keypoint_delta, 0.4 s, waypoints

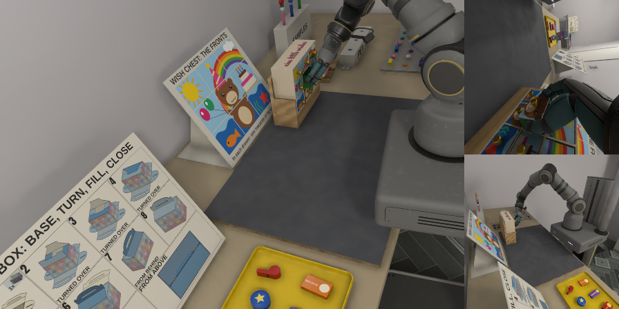R 123 554 1014, -48 84 26, -47 0 -88, 48, tips 13 9 104, 18 69 105, 3 69 105. Base. Camera 677, -12 61 79, 98 19 0

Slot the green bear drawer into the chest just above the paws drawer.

R496500502492499487506499513t500510499i501495500m500495499
